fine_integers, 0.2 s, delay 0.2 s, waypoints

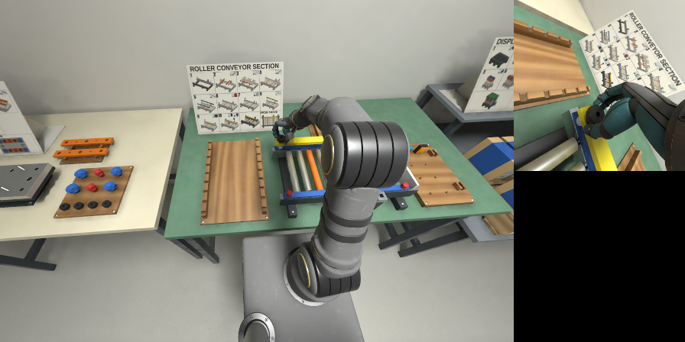R 519 20 938, -1 -2 -100, 85 52 -2, 36, tips 12 15 105, 20 63 105, 5 64 105. Base. Camera 11 153 1465, 57 -4 -82, -7 -100 0
51937,2023,93850,-15310,-27393,374,3603,1239,1473,10459,2023,6320,10535,523,6353,10550,0,0,0

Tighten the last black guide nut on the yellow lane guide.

52165,2101,93986,465,-31435,-74,3652,1164,1486,10459,2021,6285,10532,526,6342,10549,5,75,-1
